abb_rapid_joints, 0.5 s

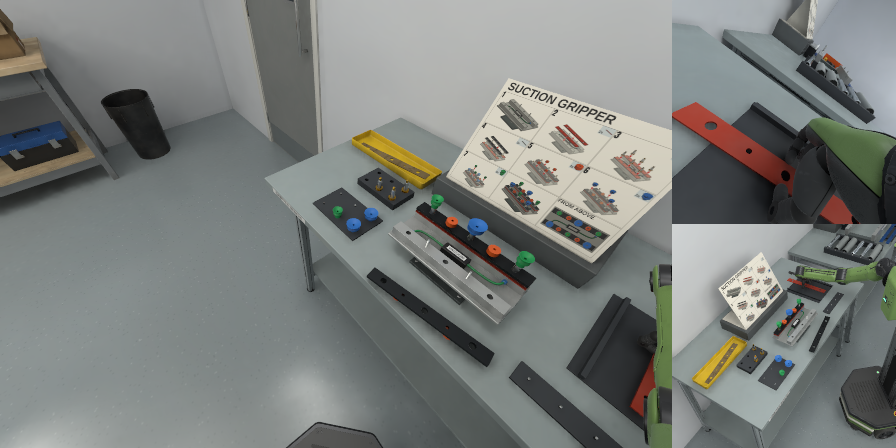R joints 32 44 49 -99 102, 411 -636 853, 0 0 -100, -66 -75 0, 17, tips 17 23 107, 18 68 108, 7 44 64, -10 41 57. Torso joints 724. Base. Camera 128 12 1477, 66 11 -74, 17 -99 0
MoveAbsJ [31.6,43.7,49.3,-98.7,102.1], vmax, fine, tool0;
g_MoveTo 17.4;
Set_thumb [16.8,23.3,107.0];
Set_index [17.5,67.7,107.9];
Set_middle [6.5,43.7,64.0];
Set_ring [-9.8,41.4,56.7];
Set_torso [723.8];
Set_base [0.0,0.0,0.0];

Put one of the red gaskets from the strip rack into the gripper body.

MoveAbsJ [34.4,45.5,52.0,-106.2,103.0], vmax, fine, tool0;
g_MoveTo 2.5;
Set_thumb [17.3,26.0,105.5];
Set_index [18.3,61.8,106.3];
Set_middle [6.5,44.7,62.2];
Set_ring [-9.8,42.4,55.8];
